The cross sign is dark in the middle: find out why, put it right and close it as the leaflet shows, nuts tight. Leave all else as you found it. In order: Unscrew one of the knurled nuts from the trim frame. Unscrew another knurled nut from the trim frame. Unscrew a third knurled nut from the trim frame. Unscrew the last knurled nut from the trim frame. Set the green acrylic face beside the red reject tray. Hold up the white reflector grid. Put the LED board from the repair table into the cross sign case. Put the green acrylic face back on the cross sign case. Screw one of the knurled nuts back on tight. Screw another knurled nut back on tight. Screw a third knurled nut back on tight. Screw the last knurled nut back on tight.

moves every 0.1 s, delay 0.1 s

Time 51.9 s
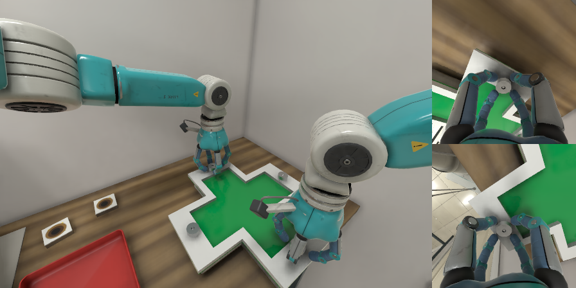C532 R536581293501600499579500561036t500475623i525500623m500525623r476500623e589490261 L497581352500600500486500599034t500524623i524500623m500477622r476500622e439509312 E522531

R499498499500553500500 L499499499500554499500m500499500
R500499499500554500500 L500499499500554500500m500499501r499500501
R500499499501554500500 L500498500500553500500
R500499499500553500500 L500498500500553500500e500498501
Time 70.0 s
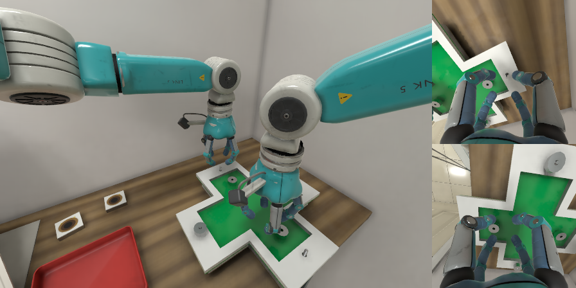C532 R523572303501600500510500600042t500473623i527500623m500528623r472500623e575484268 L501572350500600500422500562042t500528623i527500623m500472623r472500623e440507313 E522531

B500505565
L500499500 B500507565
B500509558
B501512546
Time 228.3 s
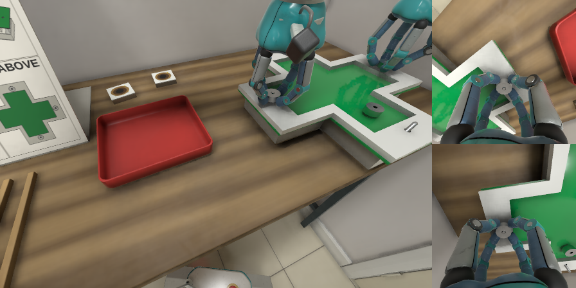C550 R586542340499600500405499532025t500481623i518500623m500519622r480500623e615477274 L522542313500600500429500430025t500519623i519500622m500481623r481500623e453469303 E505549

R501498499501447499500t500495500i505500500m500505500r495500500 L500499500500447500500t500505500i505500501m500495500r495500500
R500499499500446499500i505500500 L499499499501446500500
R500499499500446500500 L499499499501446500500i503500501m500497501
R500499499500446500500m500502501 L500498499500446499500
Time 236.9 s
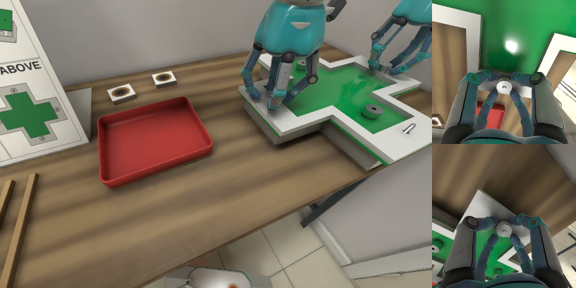C550 R586542340499600500547501412035t500476623i524500623m500524623r475500623e615476275 L522543313500600500600500502035t500524623i524500623m500476623r476500623e453470302 E505549

R500499499500446499500 L500498499501446499500
R499498499500447500500 L500498499501446499500
R499498499500447500500 L500498499500447500500
R500498499501447500500 L500499499499447500500
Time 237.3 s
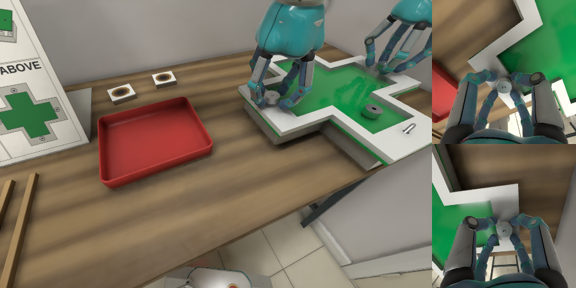C550 R586542340500600500596500472035t500476623i524500623m500524623r475500623e614475275 L522543313500600501569500573035t500524623i524500623m500476623r476500623e453470303 E505549

R500498499501447500500 L500499499500447500500e499505500
R500498499501447500500 L499498499500447500500
R500499499500451499500 L499498499500451500500
R501498500500469499500 L500498499500469500500
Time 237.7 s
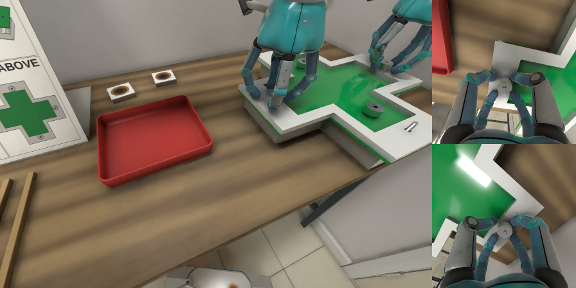C550 R586541340500600500589500546035t500476623i524500623m500524623r475500623e615474275 L522542313500600500499500600035t500524623i524500623m500476623r476500623e452471303 E505549

R500499499500488500500 L500499499500488500500
hold
R500498499
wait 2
R500499499 L500499499
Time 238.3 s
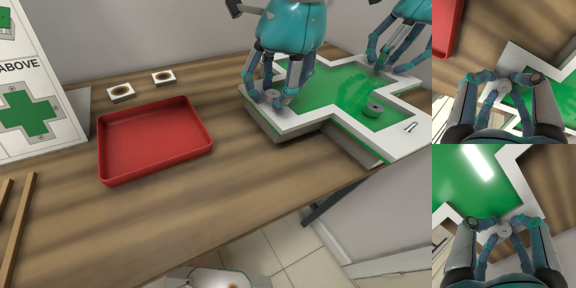C550 R586541340500600500584500555035t500476623i524500623m500524623r475500623e615474275 L522542313500600500489500599035t500524623i524500623m500476623r476500623e452471303 E505549

L500500499
hold
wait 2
R500499500t500504500i496500500m500495500r504500500 Lt500496500i496500500m500504500r505500500
R500499500500501500500 L500499499500501500500
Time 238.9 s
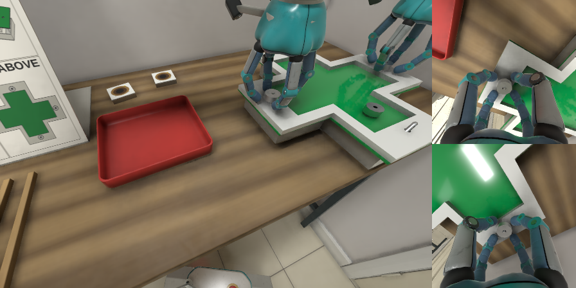C550 R586542341500600500584500555034t500477623i523500623m500523623r476500623e615474275 L522543313500600500489500599034t500524623i524500623m500476623r476500623e452471303 E505549

Rt500504500i496500500m500495500r504500500 Lt500496500i496500500m500504500r505500500
R500498499500501500500t500504500i496500500m500495500r505500500 L500498499500501500500t500496500i496500500m500504500r505500500
Rt500504500i496500500m500496500r505500500 L500498499t500496500i496500500m500504500r505500500
R500498499500505500500i496500500r505500500 L500498499501505500500t500496500i496500500m500504500
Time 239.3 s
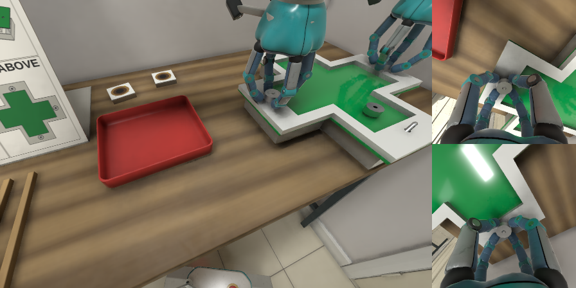C550 R586542341500600500584500554023t500482623i519500623m500518624r481500623e614474275 L522543313500600500490500600024t500519623i519500623m500481623r481500624e452471303 E505549

R499499499500523500500t500505497i492500496m500491495r508500496 L500499499501523500500t500496498i494500497m500506497r508500496
R499499499500542500500t500511494i484500491m500482490r516500491 L500499499500542500500t500493496i489500494m500511494r513500493
R500499499500551500500t500515492i479500487m500476486r522500487 L499499499500552500500t500490494i485500492m500515492r517500491
R499498499500554500500m500478487 L499498499500554500500i486500493
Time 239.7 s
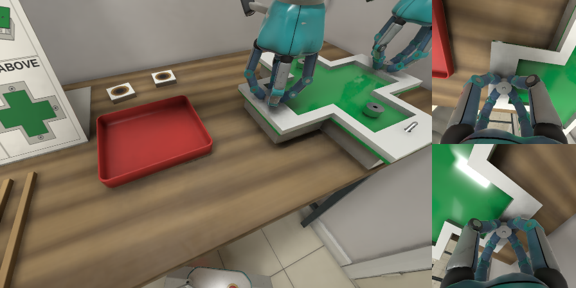C550 R586542340500600500600500505019t500484622i516500622m500516622r484500622e614475275 L522543313500600500541500591019t500517622i517500622m500484622r484500623e452471303 E505549

R499497499500554500500i481500489r520500488 L499498499500554501500r515500492
R499497499500554501500 L500498499500554501500t500490495i485500492m500515492r518500490
R499497499500554501500 L499498499500554500500t500491496i487500494m500513494r515500492
R499497499500554500500 L499497499500554500500i487500493m500513493
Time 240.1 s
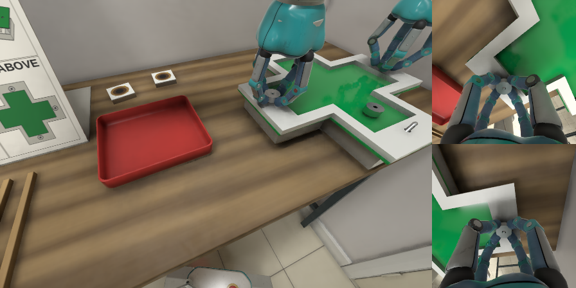C550 R586542340499600500573501432019t500484622i516500622m500516622r484500622e615475275 L522543313500600500594500534019t500516622i516500622m500484622r484500622e452470303 E505549

R499497499500554500500e499497502 L499498499500554500500
R499497499500554500500 L500498499500554500500t500490495i486500493m500514493r516500492
R499497499500554500500 L500497499500553500500t500491495i487500493m500513493r515500492
R499497499500554500500 L500497499501554500500
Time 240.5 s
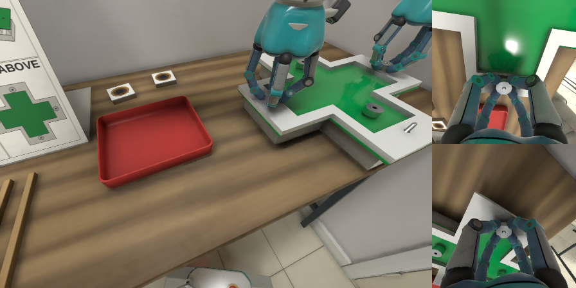C550 R586542340500600500502500400019t500484622i516500622m500516622r484500622e615475275 L522543313500600500590500457019t500516622i516500622m500484622r484500622e453470302 E505549

R499497499500553501500 L500498499501554500500
R500497499500554501500 L499497499500554500500
R500497499499554500500 L500497499500554500500
R499497499499554500500 L500497499500554500500
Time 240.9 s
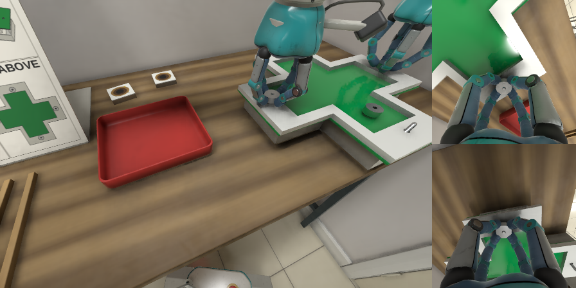C550 R586542340500600500430500428019t500484622i516500622m500516622r484500622e615476275 L522543313500600500532500405019t500516622i517500622m500484622r484500622e452470302 E505549

R500497499500554500500 L500497499500554500500
R500497499500554500500 L500497499500554500500
R500497499500554500500 L500497499500554500500
R500497499500554500500 L500497499500554500500
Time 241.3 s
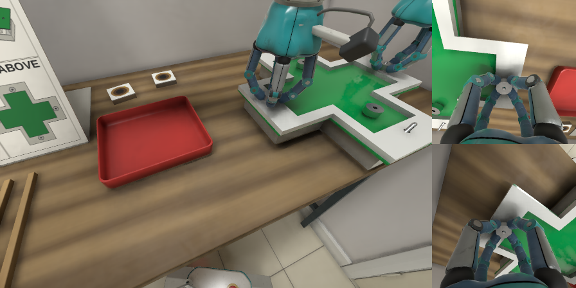C550 R586542340500600500400500500019t500484622i516500622m500516622r484500622e615477274 L522543313500600500454500411019t500516622i517500622m500484622r484500622e453470302 E505549

R500497499500554501500 L500497499501554500500
R500497499500551501500 L500497499501550500500
R500497499500532500500 L500497499500532501500
R500497499500512500500 Lt500490495i484500492m500515492r517500491
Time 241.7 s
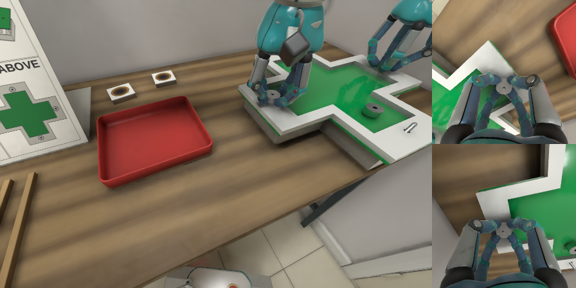C550 R586542340500600500421500561019t500484622i516500622m500516622r484500622e615478274 L522543313500600500409500458019t500516622i517500622m500484622r484500622e453470302 E505549

L499497499500502500500t500488494i482500490m500518490r519500489
R500497499500501500500 Lt500487493i480500489m500520489r521500487
hold
Lt500490495i485500492m500515492r516500491
Lt500497499i495500498m500505498r506500498
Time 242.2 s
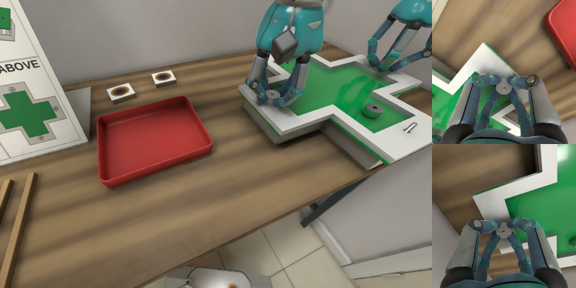C550 R586542340500600500422500562019t500484622i516500622m500516622r484500622e614478274 L522543313500600500409500459019t500516622i516500622m500484622r484500622e453470302 E505549

L499497499501496500500t500501500i501500500m500499500r499500500
L499498499500476500500t500502500i502500500m500498500r498500500
L500498499500456500500t500503500i503500500m500497500r497500500
L500498499500446500500t500504500i503500500m500497500r496500500
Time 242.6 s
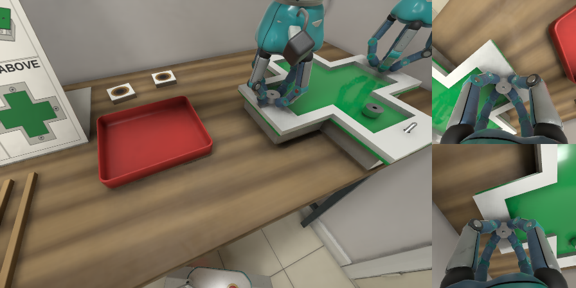C550 R586542340500600500422500562019t500484622i516500622m500516622r484500622e614478274 L522543313500600500427500431024t500519622i520500622m500481622r482500623e453470303 E505549

L500499499500444500500
L500499499500444499500i502500500m500498500r496500500
L500499498500448499500t500502500i502500500m500497500
L499498498500467500500i502500500r497500500
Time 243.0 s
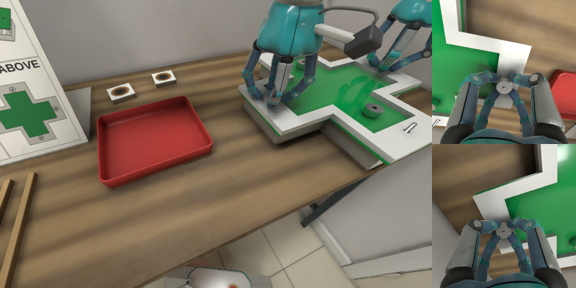C550 R586542340500600500422500562019t500484622i516500622m500516622r484500622e614478274 L522543313500600500499500400030t500522622i522500622m500478622r478500623e453470303 E505549

L499498499500487500500t500502501i502500501m500497501
Lt500502501i502500501
L500499499
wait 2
L500498499500501500500t500495500i495500500m500505500r504500500
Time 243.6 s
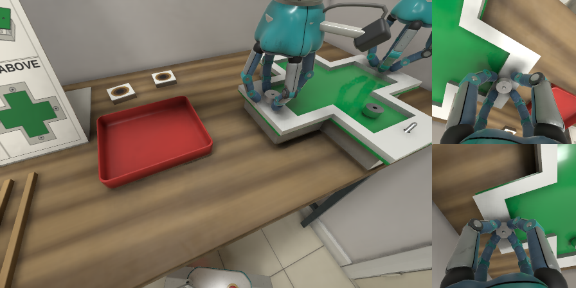C550 R586542340500600500422500562019t500484622i516500622m500516622r484500622e614478274 L522543313500600500511500401035t500524623i524500623m500476623r476500623e452470303 E505549

hold
L500498499500501500500t500495500i495500500m500505500r504500500
Rt500514492i481500490 Lt500495500i495500500m500505500r504500500
L500499499501501500500i496500500m500505500r504500500
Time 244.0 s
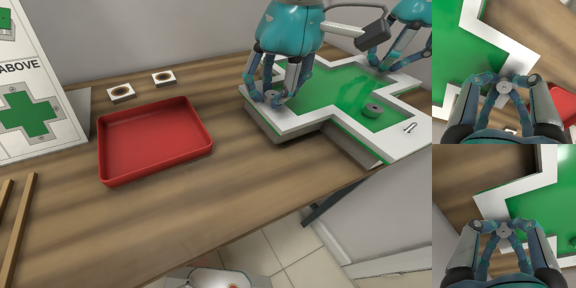C550 R586542340500600500422500562019t500484622i516500622m500516622r484500622e614478274 L522543313500600500510500400026t500519623i520500623m500480623r480500623e453470303 E505549

L500499499501504500500t500499499i498500499m500502499r502500500
L499499499500520500500t500494497i491500496m500508496r507500497
L499499499500537500500t500489494i484500492m500515492r514500493
L499499499500544500500t500485492i479500488m500520489r519500489
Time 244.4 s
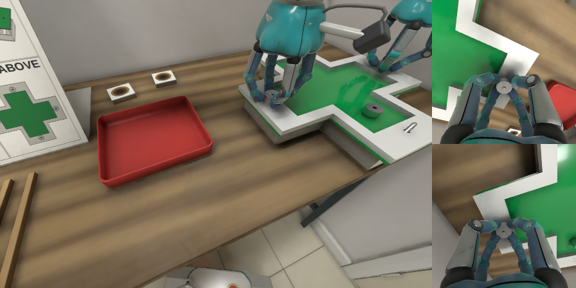C550 R586542340500600500422500562018t500484622i516500622m500516622r484500622e614478274 L522543313500600500489500401022t500518623i518500623m500483623r483500622e452470303 E505549

L499498499500543501500r517500491
L499498499500528501500t500485492i479500487m500520488r518500489
Li478500487m500521488r519500489
hold
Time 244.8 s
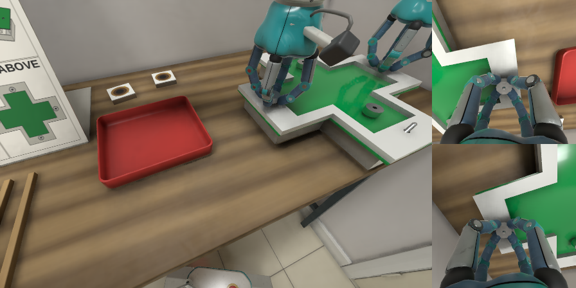C550 R586542340500600500422500562018t500484622i516500622m500516622r484500622e614478274 L522543313500600500444500417018t500516622i516500622m500484622r484500621e453470302 E505549

hold
Rt500507496i490500495m500489494r510500495 Lt500492497i488500495m500511495r510500496
Rt500499500i499500500m500499500r501500500 Lt500500499i499500500m500501500r501500500
Rt500499500i501500500m500501500r499500500 Lt500501500i501500500m500499500r499500500
Rt500498500i502500500m500502500r498500500 Lt500503500i502500500m500498500r497500500
Rt500497500i503500500m500503500r497500500 Lt500503500i503500499m500497499r496500499
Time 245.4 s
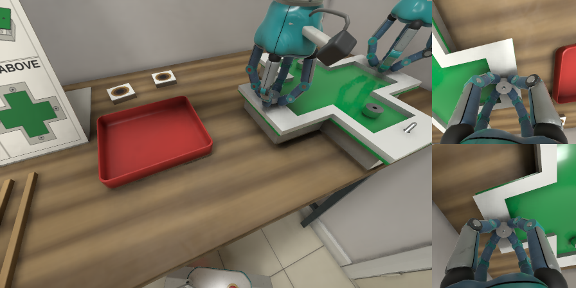C550 R586542341500600500422500563022t500482622i518500623m500518623r482500623e615477274 L522543313500600500444500417022t500518622i519500623m500482623r483500622e453470303 E505549

Rt500492500i508500500m500509500r492500500 Lt500508500i508500499m500492500r492500500
Ri508500500 Li508500500m500491500r492500501
Rt500494500r494500500 Lt500506501m500493501
Rt500497501i504500501r496500501 Lr496500501
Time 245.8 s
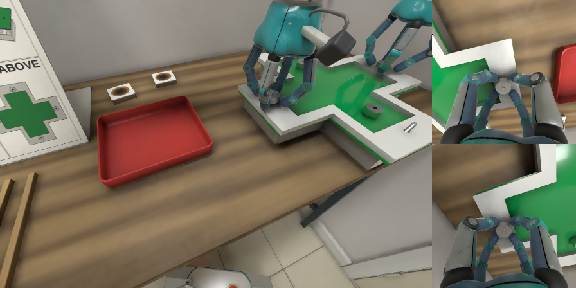C550 R586542341500600500422500563037t500475622i525500622m500525623r476500622e615477274 L522543313500600500443500418037t500525622i525500623m500475622r476500622e453470303 E505549

Rm500502500
hold
hold
R499493499500495500500 L500494499500495500500
R499484498500486500500 L500486499500486499500
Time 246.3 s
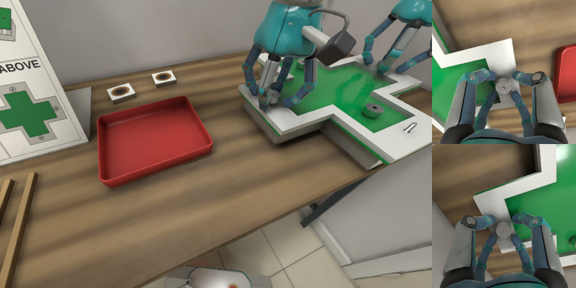C550 R586541340500600500421500561042t500472623i527500623m500528623r473500623e615477274 L522543313500600500446500416041t500527623i527500623m500473623r473500623e453469303 E505549

R497478493500474500500 L499480501501476499500
R492478487500464500500 L496479503500468500500
R489482482501457500500 L493483506500462500500
R486487478501453500500 L491490509500459500500
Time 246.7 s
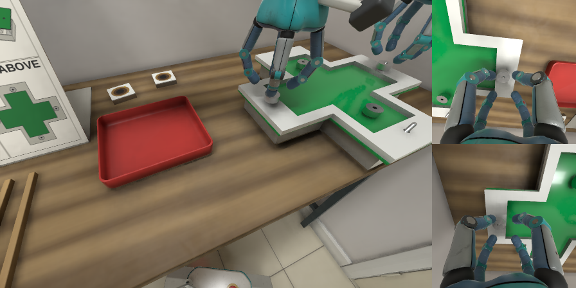C550 R583533336500600501401500516042t500473623i527500623m500528623r473500623e618473272 L520535315500600500487500401041t500527623i527500623m500473623r473500623e450465304 E505549

R485489475500451500500 L489494511500457500500
R485490474500451499500 L488496512500456500500
R485490474500451500500 L487497513500456500500
R485490475500451500500 L487497513500456500500
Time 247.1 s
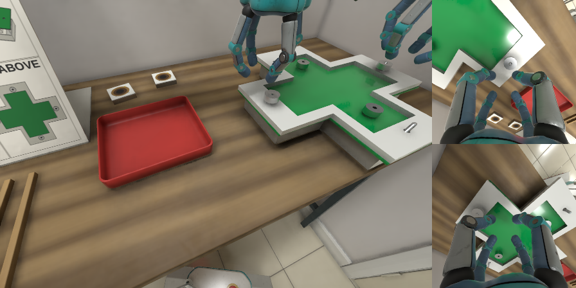C550 R577529325500600500416500446042t500473623i527500623m500528623r473500623e622470269 L516534321500600500550500413041t500527623i527500623m500473623r473500623e446464305 E505549

R485490475500451500500 L487497513500455500500
R484490475500451500500 L487497513500455500500
R484490475501450500500 L488497512500456500500
R485490475501450500500 L488496512500456500500
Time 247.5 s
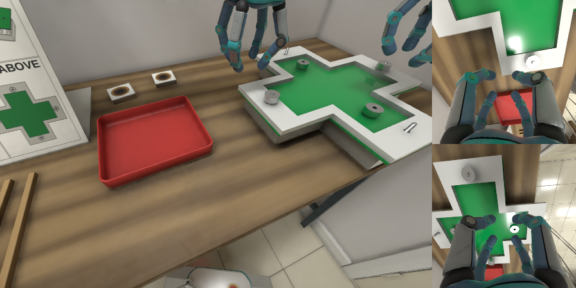C550 R570526315499600501474500403042t500473623i527500623m500528623r473500623e625468267 L510533326500600500593500462041t500527623i527500623m500473623r473500623e443463306 E505549

R485490474500451499500 L488496512501456500500
R485490474500451499500e500491500 L487497513501456500500
R484490475500451500500 L487497513500456499500
R485490475500451500500 L488496513500456499500
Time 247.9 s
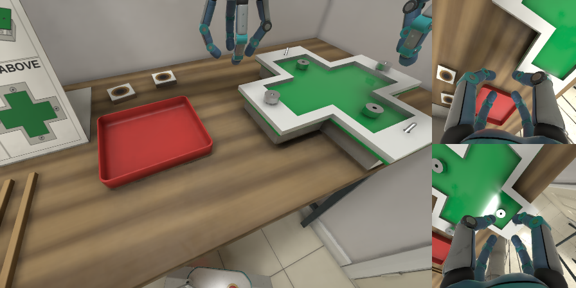C550 R563522304500600500546500411042t500473623i527500623m500528623r473500623e625465266 L505532332500600500596500527041t500527623i527500623m500473623r473500623e439462306 E505549

R485490475500451500500 L488496512500456500500
R485490475500451500500 L488496512500456500500
R485491475500452500500 L489497512500459500500
R486491477500456500500 L490497511500463500500
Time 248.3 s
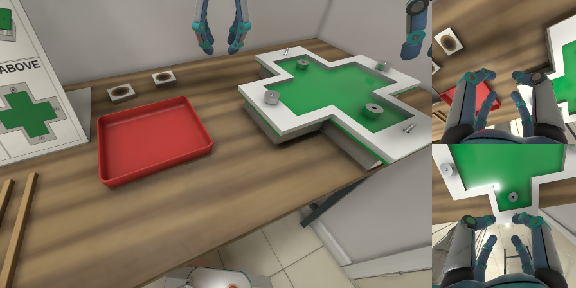C550 R557519293500600500593500464042t500473623i527500623m500528623r473500623e625463267 L500531338500600500561500579041t500527623i527500623m500473623r473500623e436461307 E505549

R488492481500464500500 L492497508500470500500
R491494486500473500500 L493497506500477500500
R495496491500483500500 L496498503500485500500
R498498495500492500500
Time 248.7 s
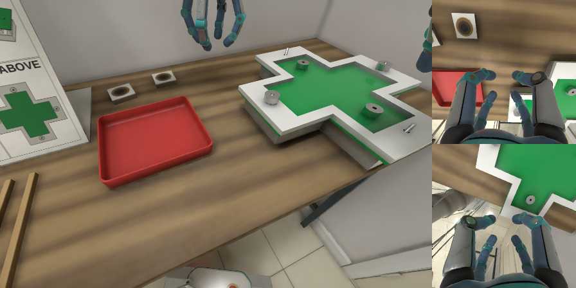C550 R553517287500600500600500506042t500473623i527500623m500528623r473500623e623463268 L497531341500600500529500596041t500527623i527500623m500473623r473500623e435461307 E505549

hold
hold
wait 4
R499499499
hold
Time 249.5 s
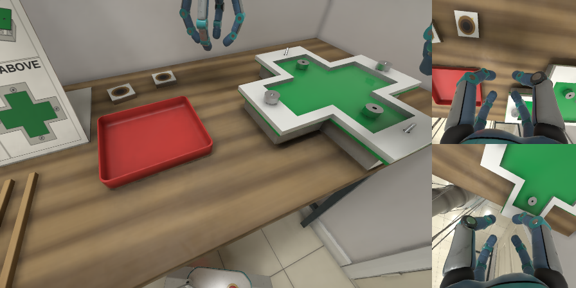C550 R553517287500600500600500507042t500473623i527500623m500528623r473500623e623463268 L497531341500600500529500596041t500527623i527500623m500473623r473500623e435461307 E505549

R500499499
hold
B500500497
B500500486
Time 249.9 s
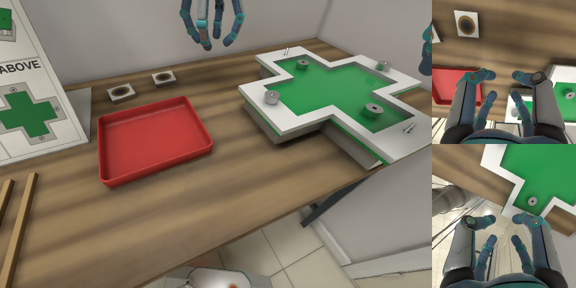C550 R553517287500600500600500507042t500473623i527500623m500528623r473500623e623463268 L497531341500600500529500596041t500527623i527500623m500473623r473500623e435461307 E505549

B500500470
L501498499 B500499456
R501499498 B500498445
L501499500 B500496436
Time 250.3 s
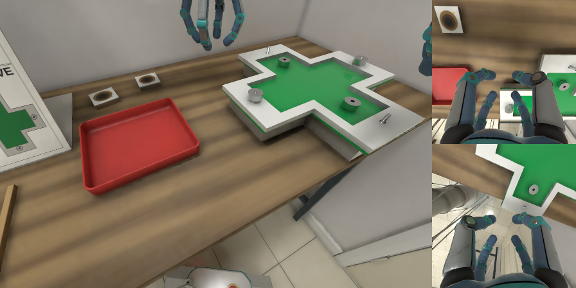C550 R553517287500600500600500507042t500473623i527500623m500528623r473500623e623463269 L497531341500600500529500596041t500527623i527500623m500473623r473500623e435461307 E505549

R501499500 B500494430
B500492430
B500489433
B501487438
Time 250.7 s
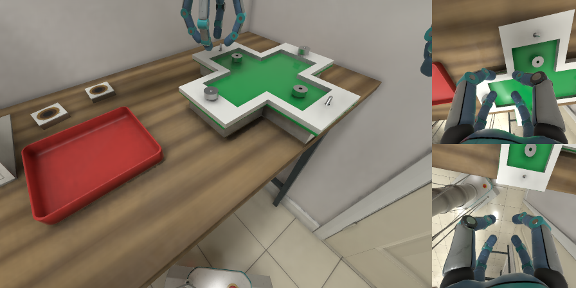C550 R553517287500600500600500507042t500473623i527500623m500528623r473500623e623463268 L497531341500600500529500596041t500527623i527500623m500473623r473500623e435461307 E505549

B501484445
B501482461
B500480474
B500478488
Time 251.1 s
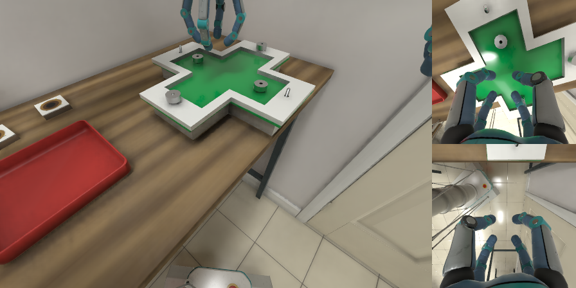C550 R553517287500600500600500507042t500473623i527500623m500528623r473500623e623463268 L498531341500600500529500596041t500527623i527500623m500473623r473500623e435461306 E505549

R499498499
L500498498
L499498499
hold
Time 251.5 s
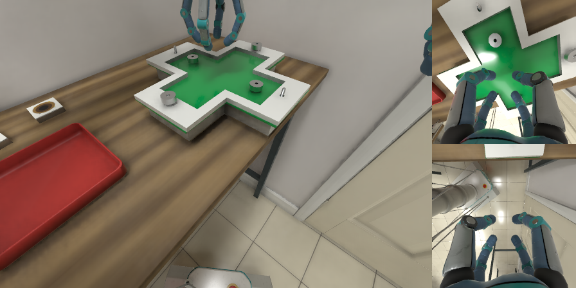C550 R553517287500600500600500507042t500473623i527500623m500528623r473500623e623463268 L497531341500600500529500596041t500527623i527500623m500473623r473500623e435461307 E505549

hold
hold
R493502506500495500500 L498499501500493500500 B500500500
R485506515500489500500 L495500504500486500500
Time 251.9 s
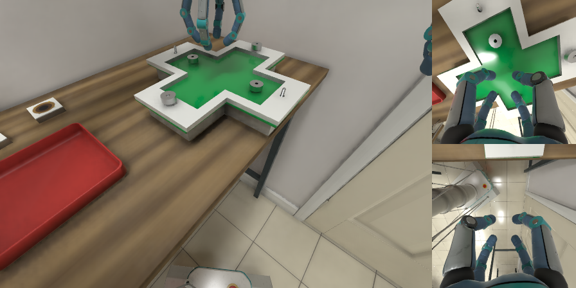C549 R552517288500600500599500510042t500473623i527500623m500528623r473500623e622463270 L497531342500600500525500597041t500527623i527500623m500473623r473500623e435461307 E505549

R478510523500483500500 L493502508500481500500
R475511526501480500500 L491501508500476500500
R472513529501478500500 L491501509500472500500
R470514533501476500500 L490503512500469500500
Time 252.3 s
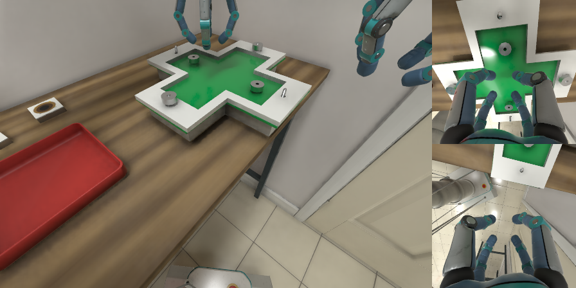C550 R542523300500600500593500537042t500473623i527500623m500528623r473500623e611468279 L494532346500600500491500600041t500527623i527500623m500473623r473500623e434462307 E505549

R469515534500475500500 L489504513500467500500
R469515533500475500500 L489503512500467500500
R468514532501476500500 L489501510500468500500
R469514532501476500500 L489502509500469500500
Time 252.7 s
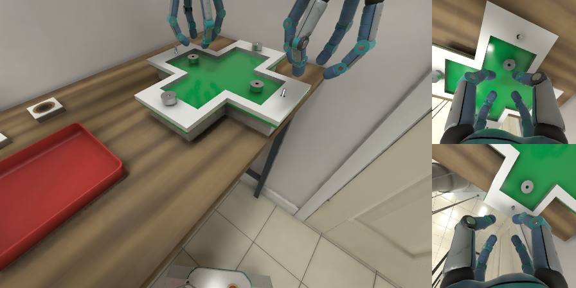C550 R528530315500600499573500568042t500473623i527500623m500528623r473500623e595472287 L489534351500600500445500584041t500527623i527500623m500473623r473500623e434463307 E505549

R472514528501478500500 L491505508500473500500
R477513523501481500500 L494509505500478500500
R486514514501486500500 L497510502500483500500
R493513506501492501500 L498509500501488501500
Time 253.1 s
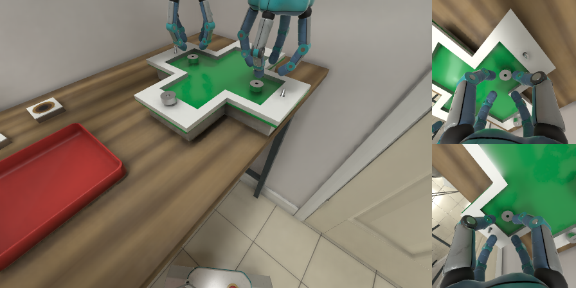C550 R519536325500600500551500586042t500473623i527500623m500528623r473500623e582475290 L486538354500600499420501560041t500527623i527500623m500473623r473500623e434465307 E505549

R498508502501496501500 L500505499501494501500
R500502500500499500500 L501501499500498500500
hold
hold
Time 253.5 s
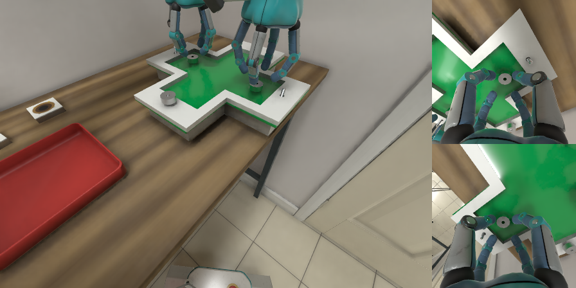C550 R518539326500600500549500587042t500473623i527500623m500528623r473500623e581476290 L486539354500600500417500555041t500527623i527500623m500473623r473500623e434466307 E505549

hold
R500505499 L500504499
R499511498 L499510500
R499514497 L499512500
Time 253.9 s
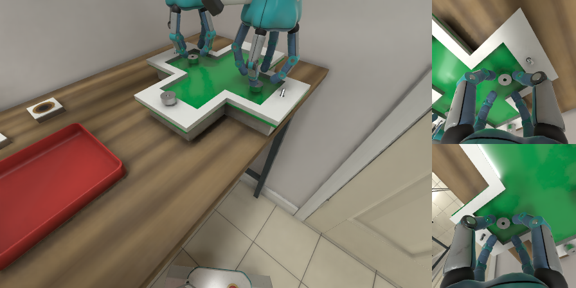C550 R518541325500600500549500587042t500473623i527500623m500528623r473500623e580477290 L486542354500600500417500555041t500527623i527500623m500473623r473500623e435468306 E505549

R499512498 L499510500
R500507498 L500506500
R500501499
hold
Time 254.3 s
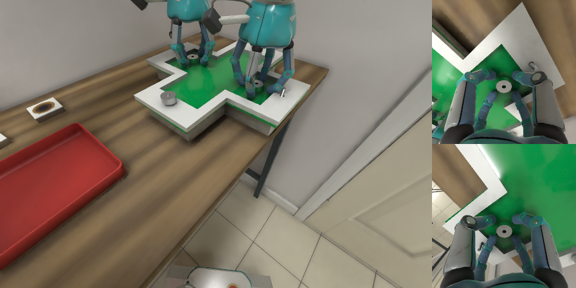C550 R518545325500600500549500587042t500473623i527500623m500528623r473500623e580479290 L486545354500600500417500555041t500527623i527500623m500473623r473500623e436470306 E505549

hold
Rt500508500i491500500m500492500r508500500 Lt500491500i492500500m500508500r507500500
Rt500512500i488500500m500488500r511500500 Lt500488500i489500500m500511500r511500500
Rt500505500i495500499m500495500r504500499 Lt500495500i496500500m500504500r504500500
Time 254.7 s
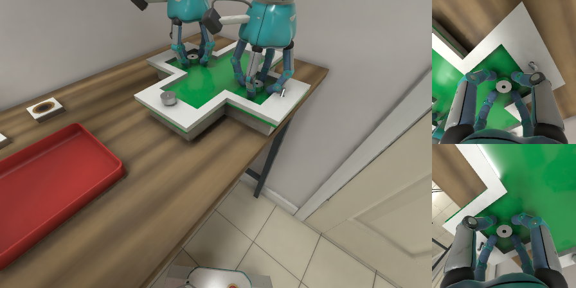C550 R518545325500600500549500587030t500479623i522500624m500522623r479500624e580479290 L486545354500600500417500555029t500520624i522500623m500478623r478500623e436470306 E505549

Rt500505498i491500497m500492497r509500497 Lt500495497i492500497m500508497r508500497
Rt500503500i496500500m500497500r503500500 Lt500490495i485500494m500515493r514500494
Rt500504498i494500498m500495498r505500498 Lt500486493i480500490m500521489r520500490
Rt500508497i487500494m500488495r512500495 Lt500491497i488500495m500513495r511500496
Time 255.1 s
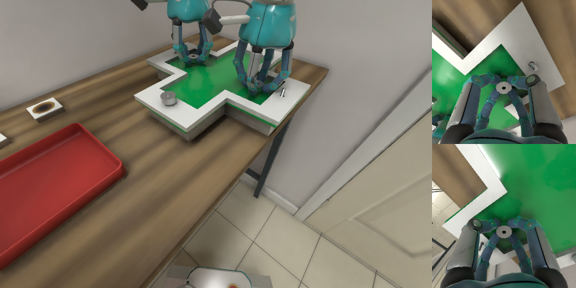C550 R518545325500600500549500587022t500483623i517500623m500518623r482500623e580479290 L486545354500600500417500555019t500516622i516500622m500483622r484500621e436470306 E505549

Rt500513493i481500489m500481490r519500490
Lm500513494r511500495
Rm500483491 Li488500494r512500494
Rt500511494 Lt500491495i487500494m500514493
